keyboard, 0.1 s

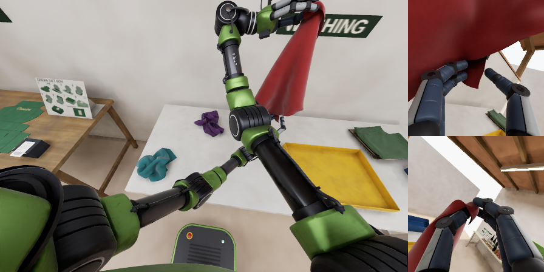R 288 83 504, 76 -41 -50, -64 -59 -49, 0, tips 0 -4 146, 12 3 147, -12 4 147. L 366 507 504, 47 -47 75, 62 -44 -65, 30, tips 0 24 146, 12 -23 147, -12 -23 146. Base. Head 8 52. Camera 862, 0 79 61, 100 0 0

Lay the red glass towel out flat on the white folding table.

L> d1 r1 w1
